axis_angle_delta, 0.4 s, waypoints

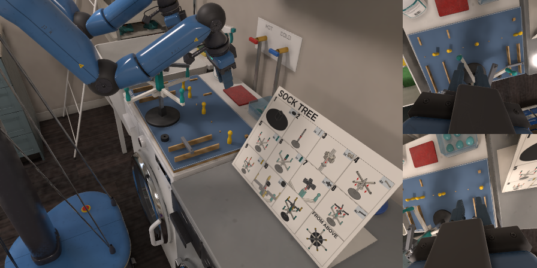R 620 -306 1111, 32 13 -94, -1 -99 -15, 26. L 588 -51 1139, 27 -12 -95, -41 -91 0, 26. Base. Camera 171 -1037 1570, 35 70 -62, 90 -45 0

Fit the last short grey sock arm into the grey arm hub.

right position: -3.5 0.2 -4.9; rotation: 0.46 0.51 -0.73 31.2; gripper: 3.0
left position: 5.8 9.5 0.9; rotation: -0.18 -0.52 0.84 12.9
base: 0.0 0.0 0.0
